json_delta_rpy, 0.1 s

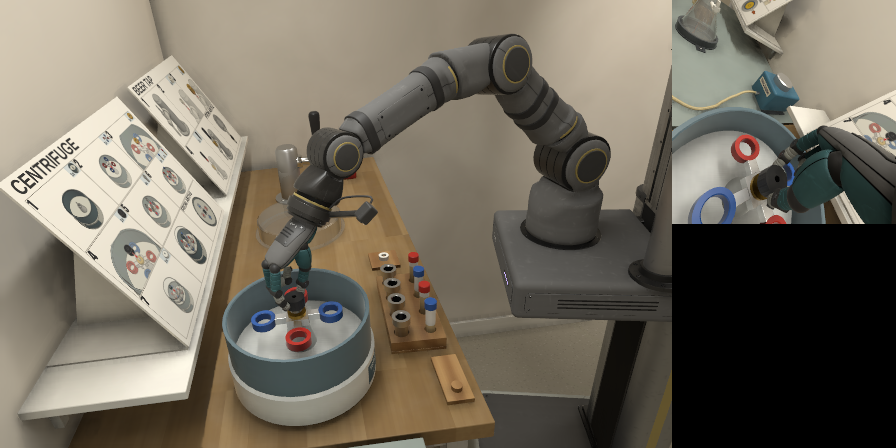R 522 362 147, 0 0 -100, 71 71 0, 11, tips 5 23 105, 19 55 106, 6 38 58. Base. Camera 339 905 563, 17 -87 -47, -99 -15 -9

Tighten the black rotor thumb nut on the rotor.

{"arm": {"grip": 0.00}}
